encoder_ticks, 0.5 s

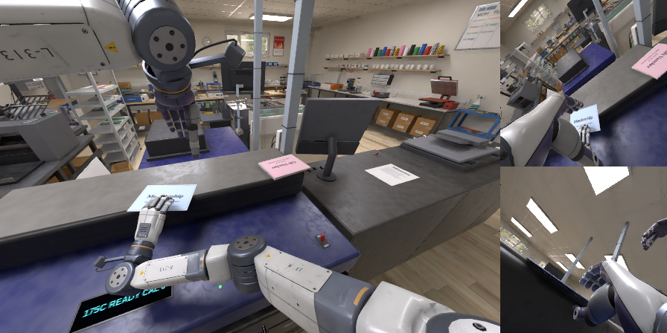R joints 58 -17 -92 54 -46 -102 97, 645 114 6, 86 -39 -33, 30 -13 94, 40, tips 15 19 125, 21 74 125, 4 75 125, -13 75 122, -27 77 109. L joints 132 14 -95 89 -85 86 -105, 520 -30 287, 0 0 -100, -100 0 0, 96, tips 15 12 123, 21 -106 124, 4 -106 125, -13 -107 122, -28 -104 102. Torso joints 920. Base. Head -20 32. Camera 134 -31 445, 80 -29 -53, -34 -94 0
2708,1853,1006,2663,1526,891,3155,40,15,19,125,21,74,125,4,75,125,-13,75,122,-27,77,109,3551,2207,964,3059,1081,3027,848,96,15,12,123,21,-106,124,4,-106,125,-13,-107,122,-28,-104,102,920,0,0,2048,1820,2411

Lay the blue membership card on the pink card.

2705,1854,1007,2664,1523,889,3161,27,15,27,124,21,67,125,4,67,125,-13,67,122,-27,69,109,3551,2207,964,3059,1081,3027,848,96,15,12,123,21,-106,124,4,-106,125,-13,-107,122,-28,-104,102,920,0,0,2048,1818,2411
